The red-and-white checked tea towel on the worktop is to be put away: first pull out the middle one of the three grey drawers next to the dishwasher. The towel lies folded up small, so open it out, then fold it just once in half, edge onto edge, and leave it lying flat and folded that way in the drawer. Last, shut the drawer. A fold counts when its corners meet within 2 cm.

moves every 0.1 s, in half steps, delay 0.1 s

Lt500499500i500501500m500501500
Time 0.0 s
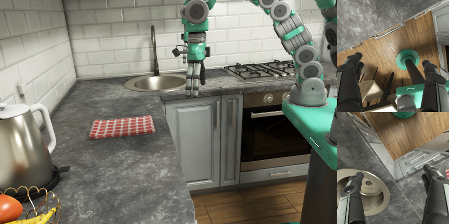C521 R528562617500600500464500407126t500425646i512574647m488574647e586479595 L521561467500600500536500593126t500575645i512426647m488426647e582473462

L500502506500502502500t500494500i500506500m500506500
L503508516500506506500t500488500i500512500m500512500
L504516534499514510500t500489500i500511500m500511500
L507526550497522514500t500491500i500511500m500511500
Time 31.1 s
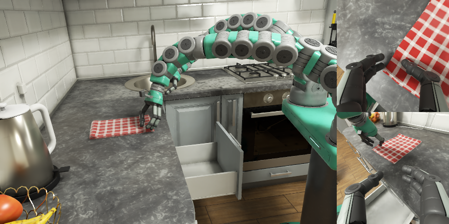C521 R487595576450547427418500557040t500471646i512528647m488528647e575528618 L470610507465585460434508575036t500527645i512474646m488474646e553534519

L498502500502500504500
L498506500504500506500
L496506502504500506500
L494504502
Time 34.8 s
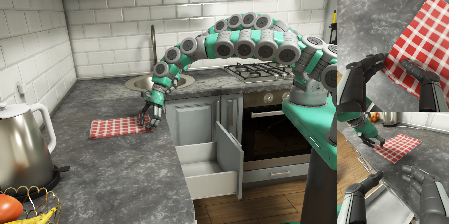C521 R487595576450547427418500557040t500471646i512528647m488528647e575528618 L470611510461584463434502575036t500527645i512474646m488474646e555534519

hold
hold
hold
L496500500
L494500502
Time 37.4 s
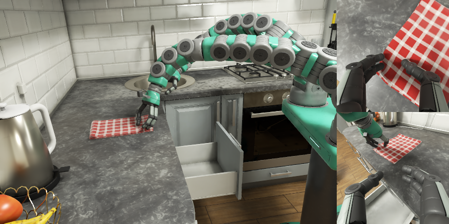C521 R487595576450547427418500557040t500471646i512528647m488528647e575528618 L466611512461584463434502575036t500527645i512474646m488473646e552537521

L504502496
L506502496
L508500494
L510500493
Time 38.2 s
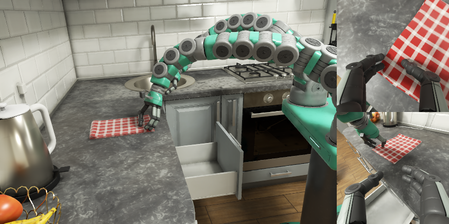C521 R487595576450547427418500557040t500471646i512528647m488528647e575528618 L469612510461584463434502575036t500527645i512474646m488474646e554535519

hold
hold
hold
L502498498
L506496496
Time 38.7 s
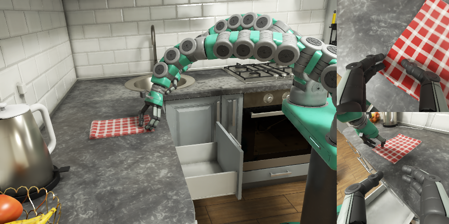C521 R487595576450547427418500557040t500471646i512528647m488528647e575528618 L469612509461584463434502575036t500527645i512474646m488474646e554534518

L512496493
L514498491e512494491
L511500489
L509500489
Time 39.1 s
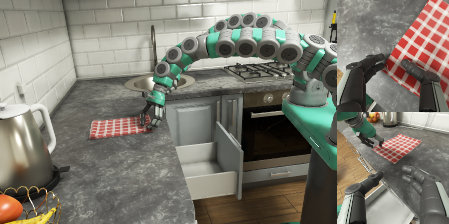C521 R487595576450547427418500557040t500471646i512528647m488528647e575528618 L471611508461584463434502575036t500527645i512474646m488474646e556532517

L508500494
hold
hold
hold
L494500502496498494500
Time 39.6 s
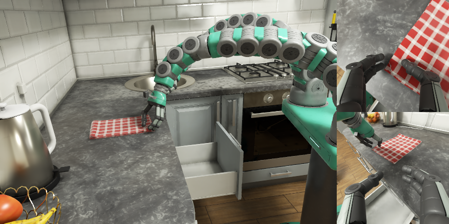C521 R487595576450547427418500557040t500471646i512528647m488528647e575528618 L472611507461584463434502575036t500527645i512474646m488474646e557532515

L490502507491498488500
L488504509491500488500
L490506507493500490500
L492506506496500494500
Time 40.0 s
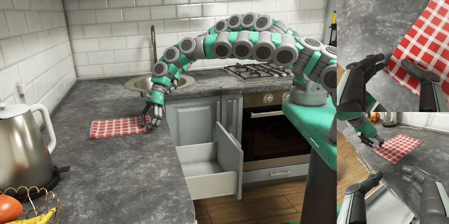C521 R488595576450547427418500557040t500471646i512528647m488528647e575528618 L471611508467585459434510574036t500527645i512474646m488474646e552536521

L496508504
hold
hold
hold
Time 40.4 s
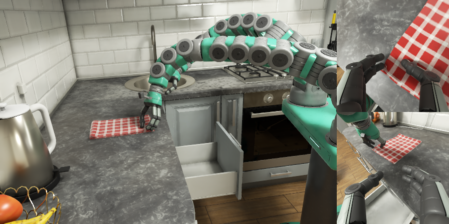C521 R487595576450547427418500557040t500471646i512528647m488528647e575528618 L470612509469585457434513574036t500527645i512474646m488474646e551538522

L496500502498504498500t500498500i500502500m500502500
L494500504498508496500t500496500i500504500m500504500
L494500504498508496500t500496500
L494500504498506496500t500496500i500504500m500504500
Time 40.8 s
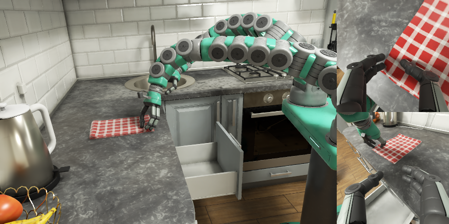C521 R487595576450547427418500557040t500471646i512528647m488528647e575528618 L469612509469585458437515576030t500524645i512476646m488476646e551538523

L494500504498506498500t500496500i500504500m500504500
L494500502498506498500i500504500m500504500
L498500502498504498500i500501500m500501500
Lt500494498i500504499m500504499
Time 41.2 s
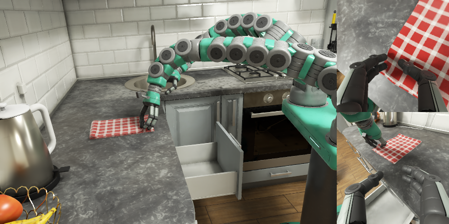C521 R487595576450547427418500557040t500471646i512528647m488528647e575528618 L468612510469585457440517578022t500519645i512481646m488480646e550539523

Lt500490497i500507498m500507498
Lt500491497i500507498m500507498
Lt500505502i500498501m500499501
Li500496502
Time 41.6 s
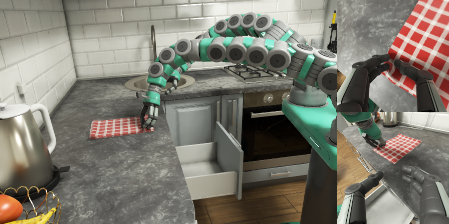C521 R487595576450547427418500557040t500471646i512528647m488528647e575528618 L468612510469585457441518578007t500511642i512487645m488486645e549539523

L498500500500502500500t500503503i500499502m500499502
L498500502498510496500t500497501i500503501m500503501
L498500502494516492500i500505500m500504500
L496500502496512492500t500495500i500505500m500505500
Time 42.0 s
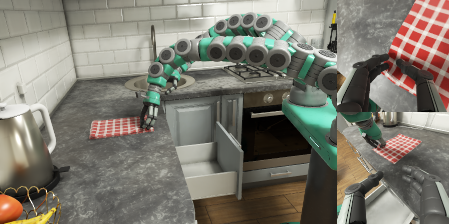C521 R487595576450547427418500557040t500471646i512528647m488528647e575528618 L468612510468585458445520581013t500515646i512485647m488485647e549538523

L496498504498506496500t500495500i500505500m500505500
L494498504t500495500i500505500m500505500
L494500504t500495500i500505500m500506500
Lt500495500i500506500m500506500
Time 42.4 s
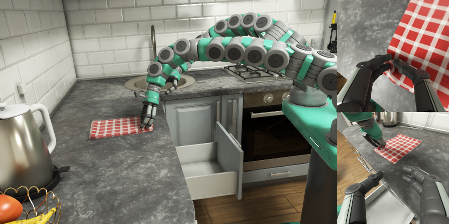C521 R487595576450547427418500557040t500471646i512528647m488528647e575528618 L467612511469585457449523583000t500508646i512492647m488490647e548539523

Lt500495500i500506500m500506500
Lt500495500i500506500m500507499
L500500500t500495500i500505500m500508499
L500498500t500494497i500505498m500507497
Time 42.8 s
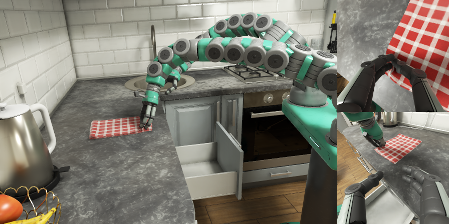C521 R487595576450547427418500557040t500471646i512528647m488528647e575528618 L467612511469585457449523583000t500506647i512496648m488493649e548539523

L500496500t500488494i500509496m500511495
L500490500t500485493i500511495m500514494
L500482500i500510495
L500476502
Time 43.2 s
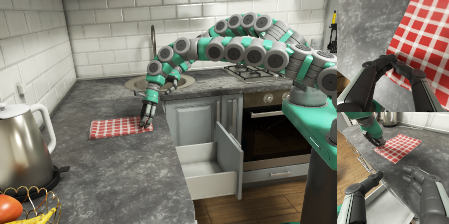C521 R487595576450547427418500557040t500471646i512528647m488528647e575528618 L467610511469585457449523583000t500504646i512498647m488494648e548537523

L502472504
L502468506
L502468508
L500474508
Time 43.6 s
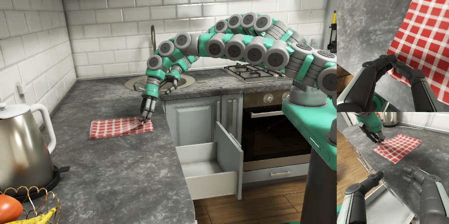C521 R487595576450547427418500557040t500471646i512528647m488528647e575528618 L467604512469585457449523583000t500504647i512499647m488494648e549535523

L500482506
hold
L500496500
hold
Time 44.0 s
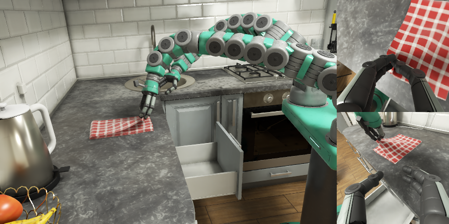C521 R487595576450547427418500557040t500471646i512528647m488528647e575528618 L467601513469585457449523583000t500504647i512499647m488494648e549533524

hold
hold
Rt500503500i500497500m500497500 L502486506498504502500
Ri500499500m500499500 L507468512494508504500e520474507
Rt500506498i500496499m500496499 L513442521490514507500e535454508
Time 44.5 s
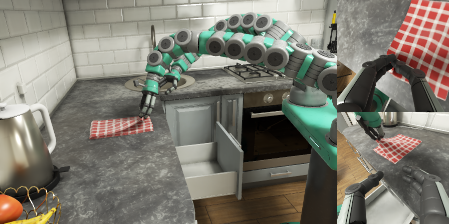C521 R487595576450547427418500557039t500471646i512528647m488528647e575528618 L467600513468584457449523583000t500504647i512499647m488494648e550532524

Rt500501500i500499500m500499500 L520426527488520509500e544436505
Rt500504499i500497499m500497499 L522410531487522511500
Rt500500501i500499501m500499501 L522404531487520511500
Rt500503500i500498500m500498500 L520406527486518509500
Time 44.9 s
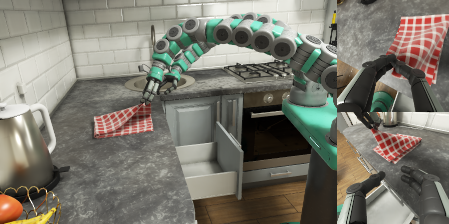C521 R487595576450547427418500557033t500475645i512525646m488525646e575528618 L471584519457578456459527587000t500504647i512499647m488494648e558519525

Rt500499501i500500501m500500501 L517406523488516509500
R502504496500496502500 L515410519492512506500
R504508492498492502500t500498500 L515408515494510506500
R509514485496486502500 L513410513494508504500
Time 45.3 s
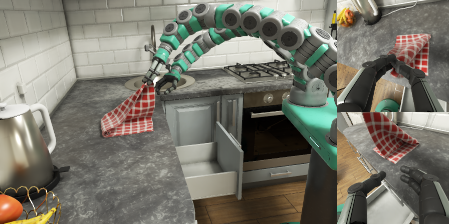C521 R488596575451546426416500555032t500476646i512524647m488524647e574529618 L475561525446571456468531590000t500504647i512499647m488493649e569504526

R513518481494480502500 L513412515494508504500
R515522477492474502500 L513412515494508504500
R513524477492474502500 L513410515494508506500
R513524475492474504500 L513412515496506506500
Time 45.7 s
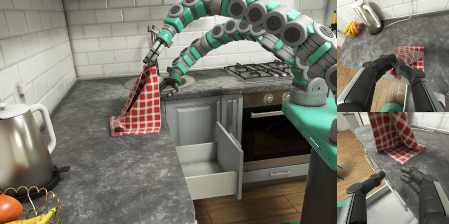C521 R490599572461543419410501544033t500475645i512524647m488524647e569534617 L477544527441568456473534590000t500504646i512499647m488493649e573499527

R513520477494476504500 L513420513496506504500
R511518481494482502500 L508442508496506502500
R505510488496488500500 L504460506496504504500
R502506494498494500500 L502480504
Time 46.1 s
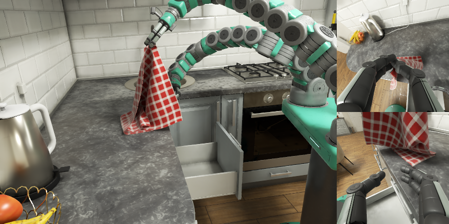C521 R494603567474538411404500528033t500475645i512524647m488524647e563542615 L479528530437565458476535590000t500504646i512499647m488493649e577494528

hold
hold
hold
hold
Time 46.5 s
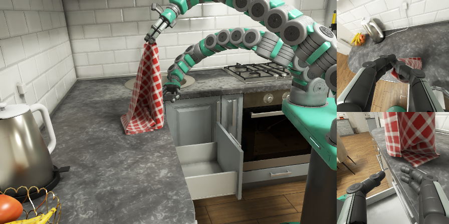C521 R494604566476537410403500525033t500475645i512524647m488524647e561544614 L480525530436564458476536590000t500504646i512499647m488493649e578494529

hold
hold
hold
hold
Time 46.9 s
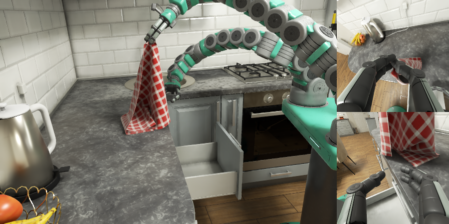C521 R494604566476537410403500526033t500475645i512524647m488524647e561544614 L480525530436564457476536590000t500504646i512499647m488493649e578494529

hold
hold
hold
hold
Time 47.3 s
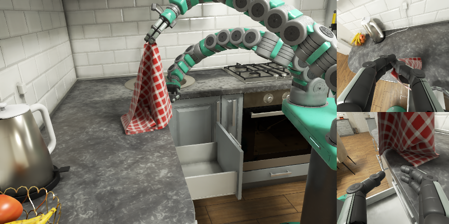C521 R494604566476538410403500526033t500475645i512524647m488524647e561544614 L480525530436564457476536590000t500504646i512499647m488493649e578494529

hold
hold
hold
hold
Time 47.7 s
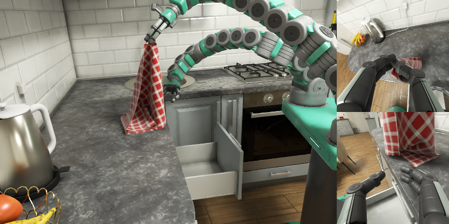C521 R494604566476538410403500526033t500475645i512524647m488524647e561544614 L480525530436564457476536590000t500504646i512499647m488493649e578494529

hold
hold
hold
hold
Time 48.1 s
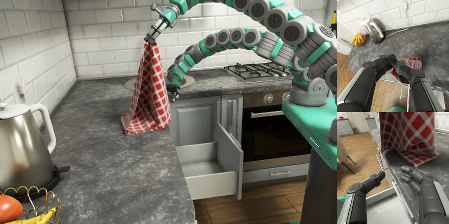C521 R494604566476537410403500526033t500475645i512524647m488524647e561544614 L480525530436564457476536590000t500504646i512499647m488493649e578494529

hold
hold
hold
hold
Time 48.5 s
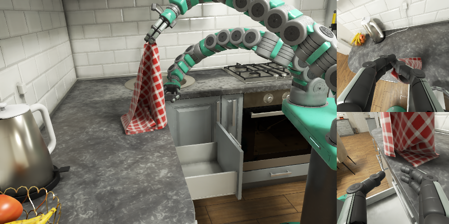C521 R494604566476538410403500526033t500475645i512524647m488524647e561544614 L480525530436564457476536590000t500504646i512499647m488493649e578494529

hold
hold
hold
hold
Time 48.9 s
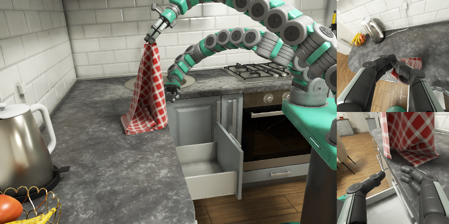C521 R494604566476538410403500526033t500475645i512524647m488524647e561544614 L480525530436564457476536590000t500504646i512499647m488493649e578494529

hold
hold
hold
hold
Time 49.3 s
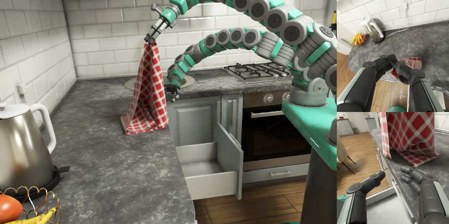C521 R494604566476538410403500526033t500475645i512524647m488524647e561544614 L480525530436564457476536590000t500504646i512499647m488493649e578494529

hold
hold
hold
hold
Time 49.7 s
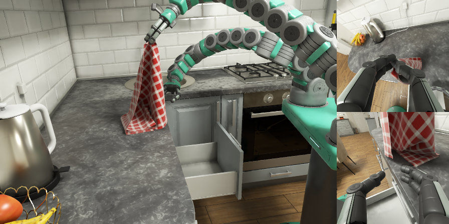C521 R494604566476538410403500526033t500475645i512524647m488524647e561544614 L480525530436564457476536590000t500504646i512499647m488493649e578494529

hold
hold
hold
hold
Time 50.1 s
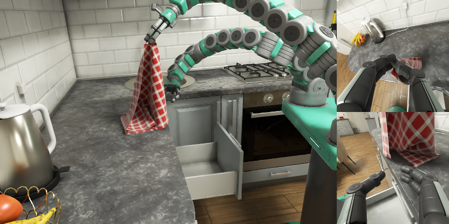C521 R494604566476538410403500526033t500475645i512524647m488524647e561544614 L480525530436564457476536590000t500504646i512499647m488493649e578494529

hold
hold
hold
R498500496500498500500
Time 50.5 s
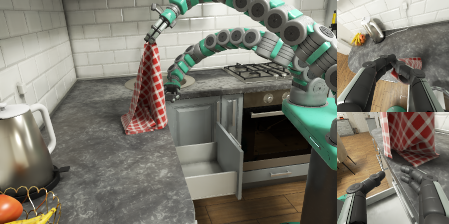C521 R494604566476538410403500526033t500475645i512524647m488524647e561544614 L480525530436564457476536590000t500504646i512499647m488493649e578494529

R495502488500494500500
R491506478500492500500
R488506473500490500500
R486506469500488500500
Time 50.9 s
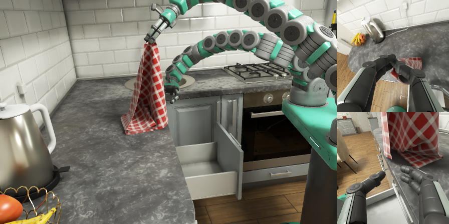C521 R492605563480538410402500521033t500475645i512524647m488524647e559545612 L480525530436564457476536590000t500504646i512499647m488493649e578494529

R484506469500488500500
R489508477500492500500
R495504484498494500500
R498500492
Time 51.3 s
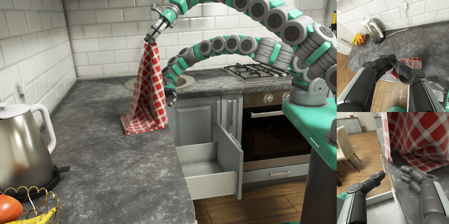C521 R490606557487538408401500514033t500475645i512524647m488524647e552549607 L480525530436564457476536590000t500504646i512499647m488493649e578494529

hold
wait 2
R498498492
R495496480
R492494464
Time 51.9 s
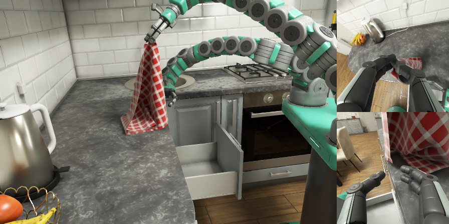C521 R490606556488537408401500513033t500475645i512524647m488524647e551550606 L480525530436564457476536590000t500504646i512499647m488493649e578494529

R491494454
R495496452
R500500458
R502502464
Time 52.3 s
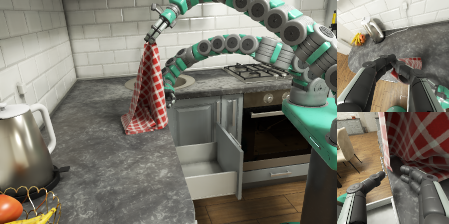C521 R488605547488537408401500513033t500475645i512524647m488524647e550547601 L480525530436564457476536590000t500504646i512499647m488493649e578494529

R506504466
R510506465
R508508469
R505504478
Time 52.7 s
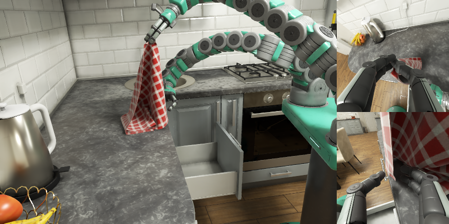C521 R490606539488537408401500513033t500475645i512524647m488524647e550545597 L480525530436564457476536590000t500504646i512499647m488493649e578494529

R503500486
hold
R500500498
hold
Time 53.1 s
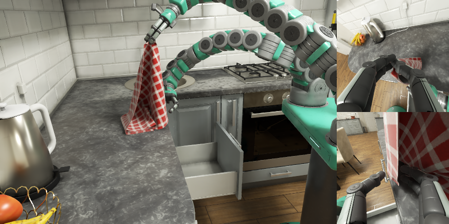C521 R490606536488537408401500513033t500475645i512524647m488524647e551545596 L480525530436564457476536590000t500504646i512499647m488493649e578494529

hold
Rt500503500i500496500m500496500
Rt500505500i500494500m500494500
Ri500494500m500494500
Rt500505500i500494499m500494499
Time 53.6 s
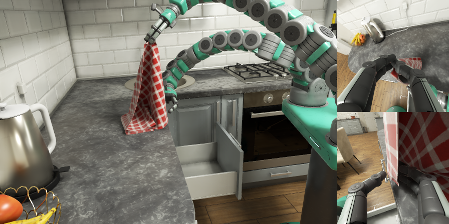C521 R490607536488537408401500513024t500479645i512520647m488520647e551545596 L480525530436564457476536590000t500504646i512499647m488493649e578494529

Rt500505500i500494499m500494499
Rt500505500i500494500m500494500
Rt500505500
Rt500505500i500495500m500495500
